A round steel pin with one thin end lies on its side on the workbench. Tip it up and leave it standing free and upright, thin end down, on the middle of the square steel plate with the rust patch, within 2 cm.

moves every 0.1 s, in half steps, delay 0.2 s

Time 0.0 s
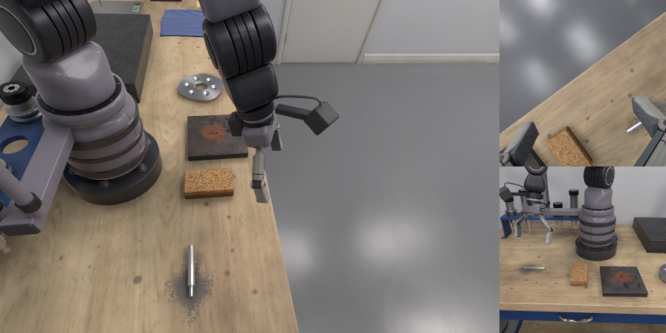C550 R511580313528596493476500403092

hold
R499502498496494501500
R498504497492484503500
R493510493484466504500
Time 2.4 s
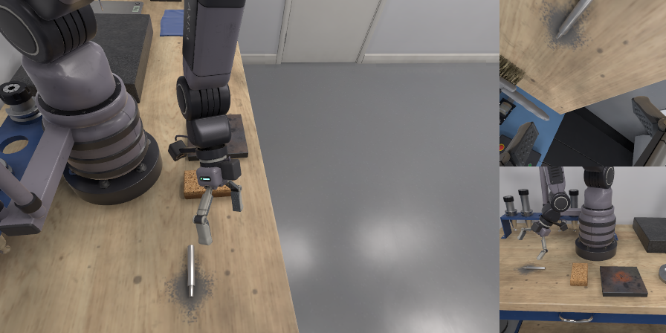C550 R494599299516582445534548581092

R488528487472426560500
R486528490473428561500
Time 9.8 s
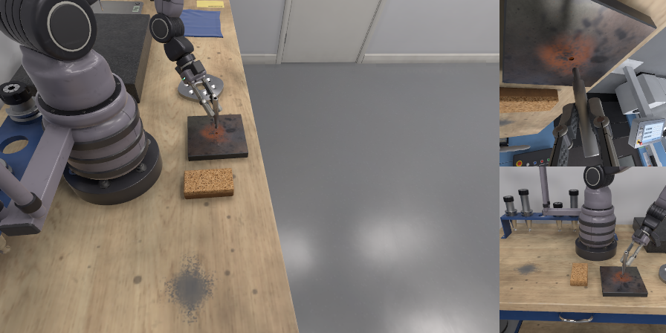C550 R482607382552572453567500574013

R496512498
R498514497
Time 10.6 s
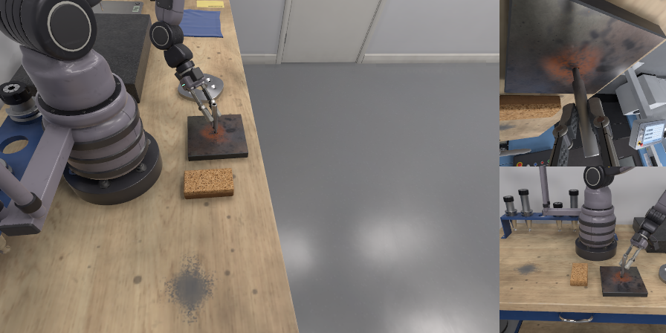C550 R481611382552572453567500574013

hold
hold
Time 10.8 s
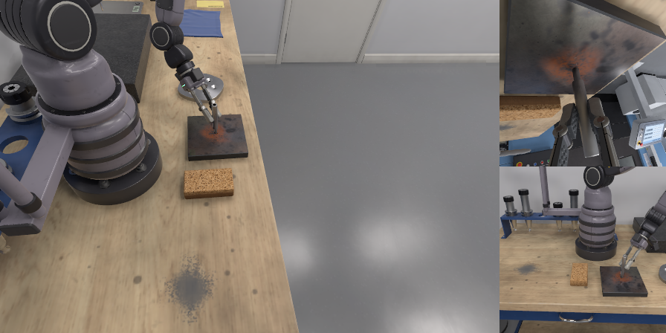C550 R481612382552571453567500574013

R500502500500500500540
R500502500500500500540
R500502500500500500540
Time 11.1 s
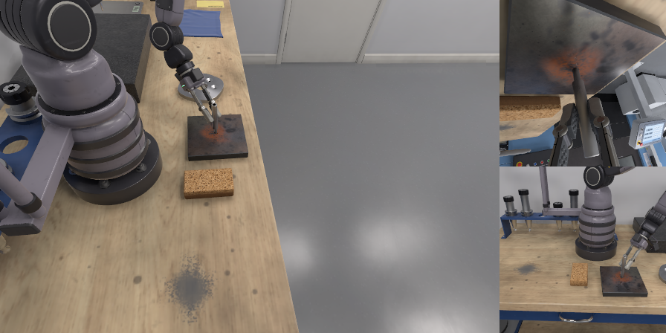C550 R481612382552571453567500574013

R500502500500500500540
R500500500500500500539
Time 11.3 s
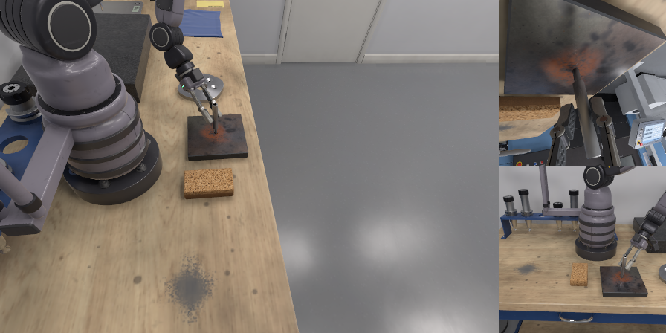C550 R481612382552571453567500574021

hold
hold
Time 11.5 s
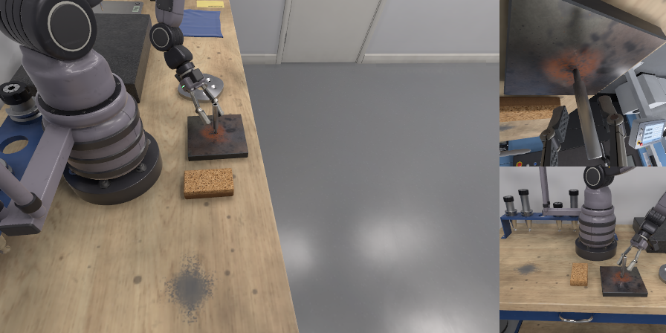C550 R481612382552571453567500574038

hold
hold
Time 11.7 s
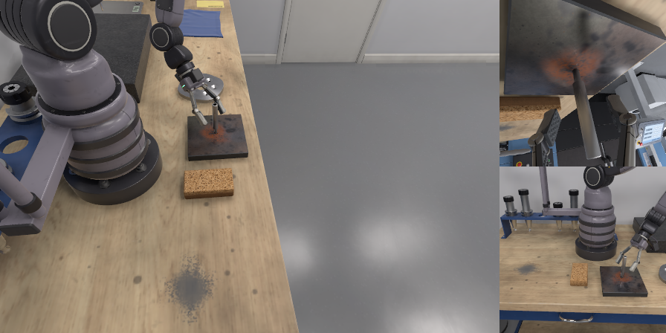C550 R481612382552571453567500574055

hold
R498494501
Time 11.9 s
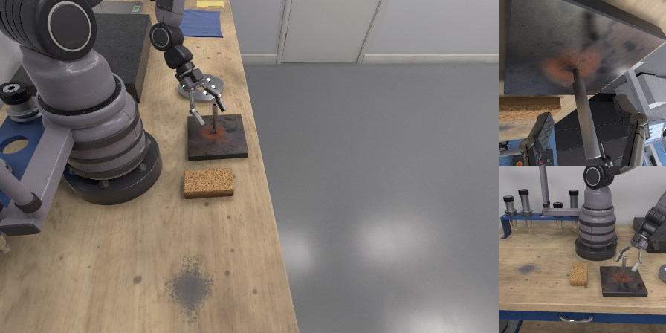C550 R481612382552571453567500574064

R498486504
R496468508
